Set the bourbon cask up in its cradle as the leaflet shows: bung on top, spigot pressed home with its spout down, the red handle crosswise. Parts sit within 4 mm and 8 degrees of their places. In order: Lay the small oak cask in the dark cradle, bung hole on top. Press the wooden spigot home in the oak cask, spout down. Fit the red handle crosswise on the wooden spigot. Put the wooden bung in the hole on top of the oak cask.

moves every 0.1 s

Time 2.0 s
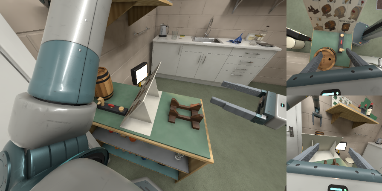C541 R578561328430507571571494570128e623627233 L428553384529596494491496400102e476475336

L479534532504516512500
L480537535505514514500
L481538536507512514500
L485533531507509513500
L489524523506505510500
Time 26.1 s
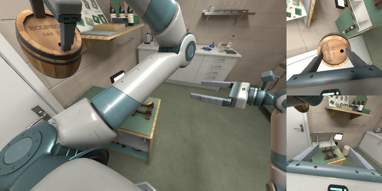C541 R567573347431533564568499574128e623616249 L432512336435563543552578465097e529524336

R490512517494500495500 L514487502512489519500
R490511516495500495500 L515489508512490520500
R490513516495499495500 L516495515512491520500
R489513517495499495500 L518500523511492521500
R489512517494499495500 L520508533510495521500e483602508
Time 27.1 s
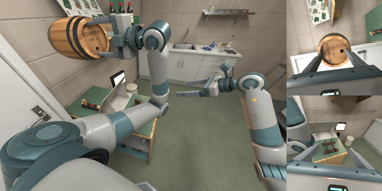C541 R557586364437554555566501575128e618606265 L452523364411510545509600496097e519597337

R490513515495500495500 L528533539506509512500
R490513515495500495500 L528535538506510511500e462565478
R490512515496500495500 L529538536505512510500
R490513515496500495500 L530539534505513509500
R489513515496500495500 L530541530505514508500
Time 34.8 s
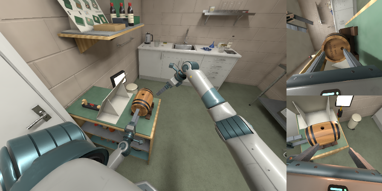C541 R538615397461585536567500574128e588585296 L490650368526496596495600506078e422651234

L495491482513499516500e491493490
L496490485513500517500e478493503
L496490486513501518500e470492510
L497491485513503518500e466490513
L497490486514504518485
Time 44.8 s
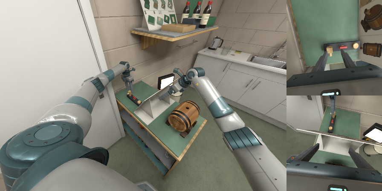C541 R542618387460584537569501573128e596593288 L466654443508600499571494430056e426583364

L496505516505507508500
L497502507503504505500
hold
hold
hold
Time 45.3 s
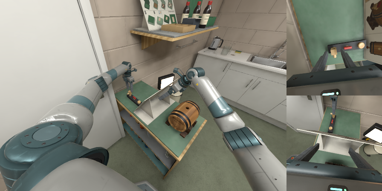C541 R542618387460584536569501573128e596593288 L465655446502600502568500426056e432582366

hold
hold
L501498498
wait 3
L500498498
hold
L500498497
hold
hold
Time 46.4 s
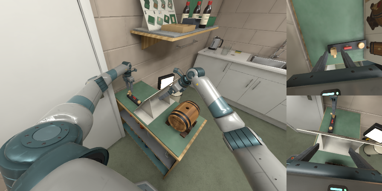C541 R542618387460584536569501573128e596593288 L465655446502600502568500426056e431582365

L500498498
hold
L500499498
L499508498500499500500
L498517498500498500500
L498522498
L499521498500498501500
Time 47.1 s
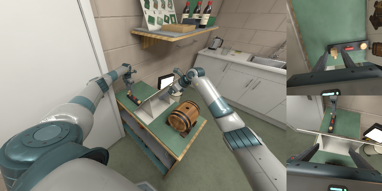C541 R542618387460584536569501573128e596593288 L465660446502600501569500427056e433584365

L499518498
L499514498
L500508498500500500500
hold
hold
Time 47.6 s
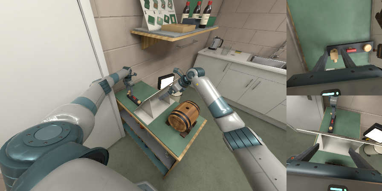C541 R542618387460584536569501573128e596593288 L465667446501600501570500428056e436586365

L500498498500500500460
L500498498500500500460
L500498497501500500460
L500498497501500500473
hold
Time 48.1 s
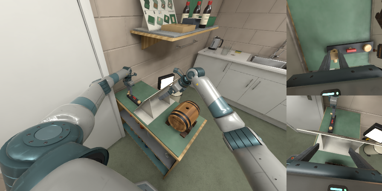C541 R542618387460584536569501573128e596593288 L464667446501600501570500428027e435586365

hold
hold
R502498498500500499500 L501490498
R504498498500501499500 L500481498
R506498497500501498500 L500473498
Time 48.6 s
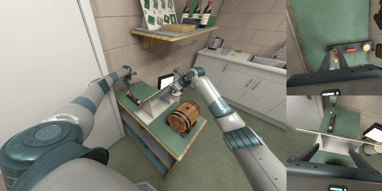C541 R542618387461584537569501572128e596593288 L465663446501600502570500428027e434585365

R507498496500502497500 L500471497
R508497496500502496500 L500471493499501498500
R510497496501503495500 L501473486499503496500
R512497496500503495500 L502480473499507491500
R513497496500503495500 L502487460499510486500
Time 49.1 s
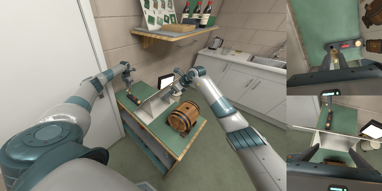C541 R547618386468587538572496570128e598592287 L465652440508600501565496424027e424582364

R514496495500503495500 L501492450498513483500
R514498494501504494500 L501493446497514482500
R515500493501505494500 L501493443496514482500
R516502492501505495500 L502494441494513482500
R516503491500505496500 L503495438494512481500
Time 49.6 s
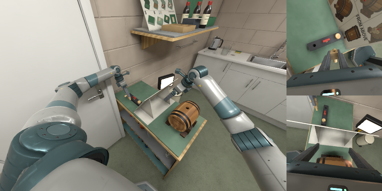C541 R553617384477588541575489565128e602591286 L466650419531595494547479414027e398583351

R516504490500505497500 L505497436493512481500
R515505489501506497500 L508498434494511480500
R516506488501506498500 L512500434494509480500
R516507488501507499500 L517502435496506480500
R516507488501507499500 L522505437497504480500
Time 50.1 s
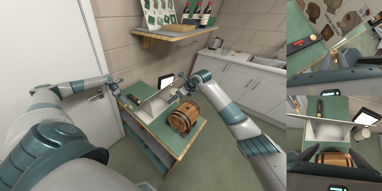C541 R561621380485589544581486557128e607594282 L471651388557580480523461411027e380578339

R515507489501507500500e506512490 L528507440499502481500
R514506489501506501460e505512490 L532509443500499481500
R515505490500506502460 L537510447502497481500
R514505490500506502460 L540511450504495482500
R514504491500507502460 L543512454506493482500
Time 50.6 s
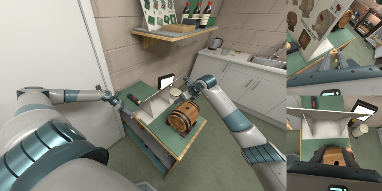C541 R567624376488588546587487548052e611599277 L487656364578561484514458410027e372576331

R515503492500507502460 L545512457507491483500
R516501493500507503460 L546512460508489483500
R515500494500506503480 L547511463509487484500
R516499495499506503500 L546510467510486485500
R517497495499506503500 L546508470511486487500
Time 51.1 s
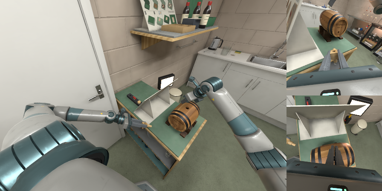C541 R574625374489588546592491539004e614601273 L508661347591540506521467408027e373594323

R518496496499506503500 L544507473512486488500
R519495497499505503500 L542505475513485489500
R519494498498504503500 L539503478513485490500
R519493499498503503500 L537501480513484491500
R517493499498502503500 L535499482513484492500
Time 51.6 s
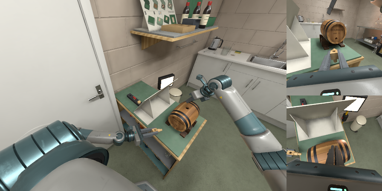C541 R582622374488589545595497532004e617599271 L526663337592521534538481410027e383620310

R515495499 L533498482513483493500e536555458
R511496499499499502500 L530495485513483495500e538550457
R508498499500498501500 L527494486513483496500e540546455
R506500499500497501500 L524493488513483497500
L521492488512484497500
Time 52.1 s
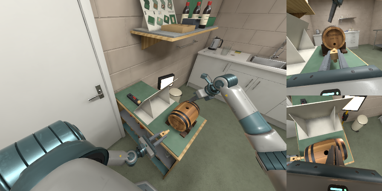C541 R586622374485589543594499535004e619598271 L539661332580504560560495420027e399643289

R502500498500498501500 L516493490509487498500
L511494493506491499500
L506497496
R500499499 L502498498
L500499499501500500500
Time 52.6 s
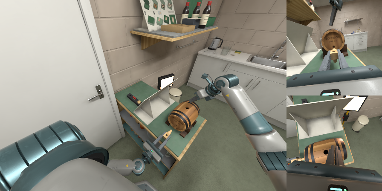C541 R587622374483589543593500536004e619598271 L543660330573499568568500427027e409650279

hold
hold
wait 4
R499499499 L499501501
hold
hold
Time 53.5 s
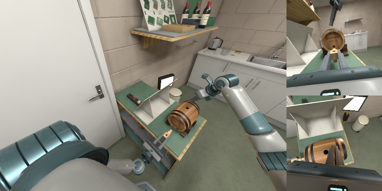C541 R587622374483589543593500536004e619598271 L543660330573499568568500427027e409650279

R499499499
L500499499
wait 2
R499504499 L505499504
R499509499 L511498510
R499513500 L517498516
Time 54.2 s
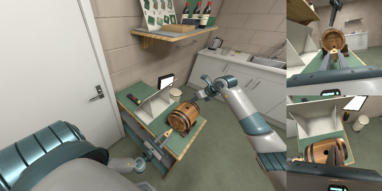C541 R586624374483589543593500536004e619598271 L545660332573498568568500427027e411651280

R499514500 L520498518499500500500
R499512499 L518498517
R499509498 L515498513
R500507499 L511498509
R500506499 L508499507
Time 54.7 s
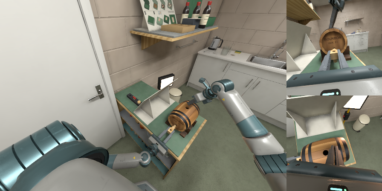C541 R586629374483589543593500536004e618601269 L552659339573499568568500427027e418653284

R500506499 L506499505
R500506498 L505499504
R500507498 L504499503
hold
hold
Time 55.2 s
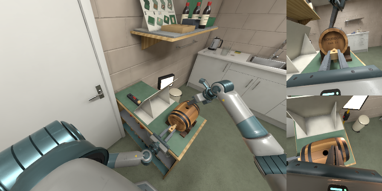C541 R586630375483588544593500536004e619602269 L554660341573499568568500427027e421653286

hold
L503499502
L506499505
L509499507
L509500508
L508500507
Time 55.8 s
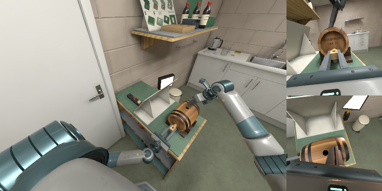C541 R586630375483588544593500536004e619602269 L557660344573499568568500427027e424654287

L507499506
L506499505
hold
hold
L503499503
L501499501
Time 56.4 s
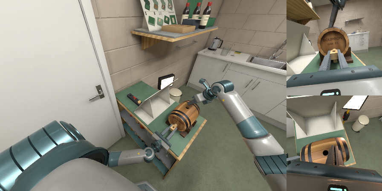C541 R587630375484588544593499536004e619602270 L558660345573499568568500427027e425654288

L499499499
L498499497
L497499497
hold
hold
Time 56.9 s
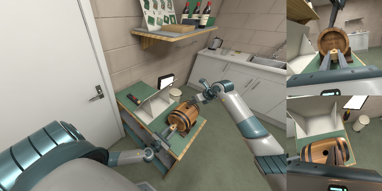C541 R586629374483588544593500536004e618602269 L557660344573499568568500427027e424654287

L499499498
L499499498500500500529
hold
hold
L500500500
L499500499
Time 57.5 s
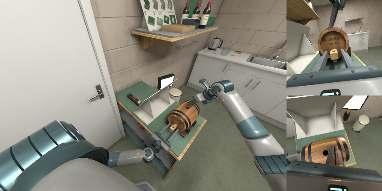C541 R586630375483588544593500536004e619602269 L557659344573499568568500427056e424654287

L493500493
L484500485
L477500478e478495489
L473500476e474493488
L469502479498500501500e470490491
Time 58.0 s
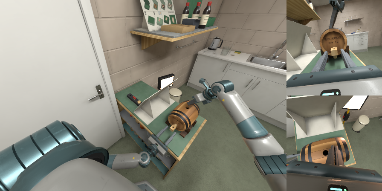C541 R586629375483588544593500536004e619602269 L550660337573499568568500427056e416652284

L465505485496501502500
L456510496492502504500
L449513507489504506500
L445513516487506507500
L445512521486508507505
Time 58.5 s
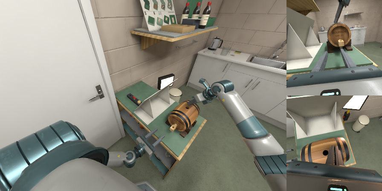C541 R586630375483588544593500536004e619602269 L530664337576513564565494424056e395640288

L446510525486509507500
L448508528486510507500
L449506530487510506500
L451505532488510506503
L452503534488511507500
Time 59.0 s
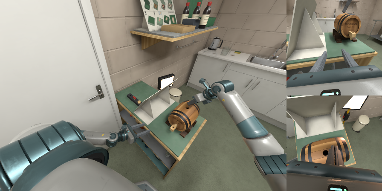C541 R587630375483588544593500536004e619602269 L506668349582533546553483417064e374611308

L454501537489511507500
L455501539489510508500
L457501541490509509500
L459499544491509510500
L462498546492508511500
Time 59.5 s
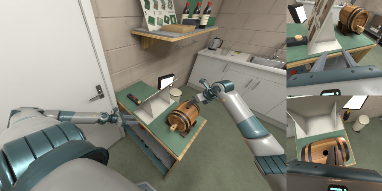C541 R587629374483588544593500536004e619602269 L487669366583548527543475413064e366591315

L466497547493506512500
L470496548494504513500e510474530
Re495505501 L475496546495502514500e512481527
L480496545496500514500
L486496545498497515500
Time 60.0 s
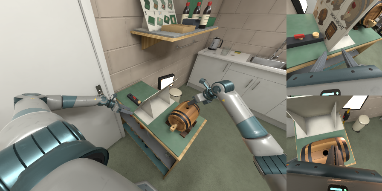C541 R587630374483588544593500536004e619602269 L473668387574565515541473413064e370581327

L491495546499495516500
L497494548499493518500
L502493551500492519500
L508492555501490519500
L513491557501489518500
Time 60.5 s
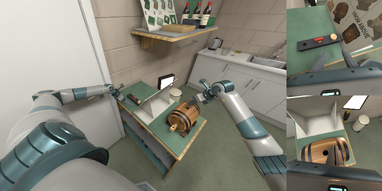C541 R587630374483588544593500536004e619603269 L471666412551584520555485418064e382586338

L518490556502488516500
L520490552502490514500
L518492540502492511500
L514494526501495507500
L508497513501497504500
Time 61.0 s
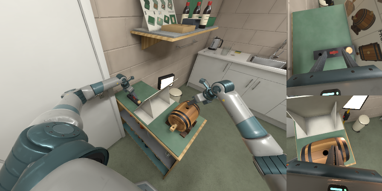C541 R586630374483588544593500536004e618602268 L477662432531591526568498426064e402594350

hold
hold
hold
hold
hold
hold
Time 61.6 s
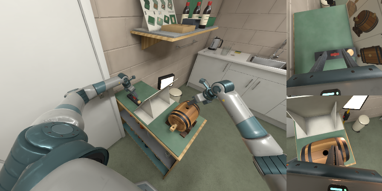C541 R587630374483588544593500536004e618603268 L479662434529592527569500428064e404594351

L500507498
L499515498500501500500
L499520498
L500518499
L501516499
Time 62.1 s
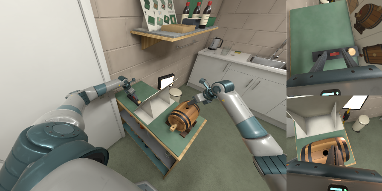C541 R587630374483588544593500536004e618603268 L478669434529592527568500427064e405596351

L501513499
L501508499
hold
hold
L500499499500500500460
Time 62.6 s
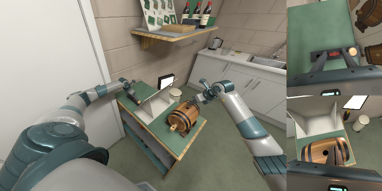C541 R587630374483588544593500536004e618603268 L478672434529592527568500427064e406598350

L500499499500500500460
L500499499500500500460
L500498499500500500490
L500498499500500500490
L501499499500500500490
L501499499
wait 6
L501498499
hold
hold
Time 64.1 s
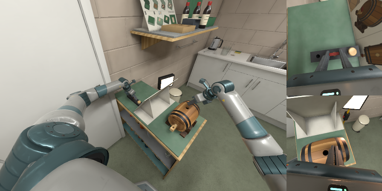C541 R587630374483588544593500536004e618603268 L478672434529592527568500427041e406598350

hold
L500491499
L500482499
L500474499
L501472498
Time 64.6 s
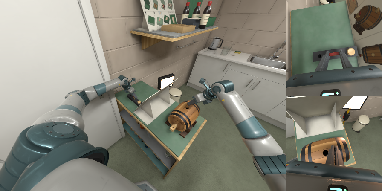C541 R587630374483588544593500536004e618603268 L478665434529592527568500427041e404596351

L499472492499500501500
L496474484498500502500
L491481466497499503500
L486488450495499504500
L485492438493499505500
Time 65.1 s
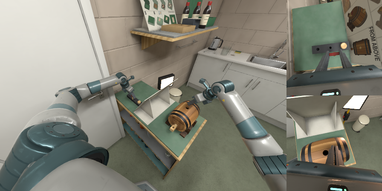C541 R587630374483588544593500536004e618602268 L475656421525594524569500428041e396589348

L486493434492498506500
L489492433492497506500
L493491432492497506500
L498491432492496506500
L504491433492496506500
